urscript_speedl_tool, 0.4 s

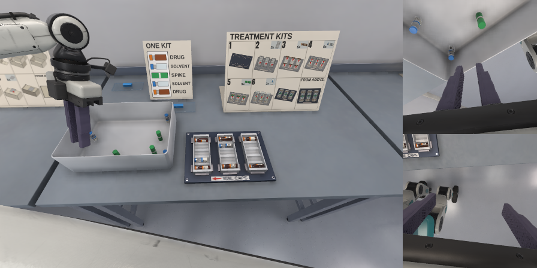R 362 165 84, 0 100 0, 98 0 -17, 128. L -333 350 252, -22 87 -44, 88 -1 -47, 25. Base. Head 10 52. Camera 487, 0 79 61, 100 0 0

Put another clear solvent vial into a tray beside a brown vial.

speedl(in_tool([0.000, 0.000, 0.000, 0.00, 0.00, 0.00]), a=5) # right
rq_move(0) # right
speedl(in_tool([0.019, -0.108, 0.135, -0.21, -0.37, -0.28]), a=5) # left
rq_move(206) # left
set_base([0.000, 0.000, 0.000])
set_head([0.00, 0.00])
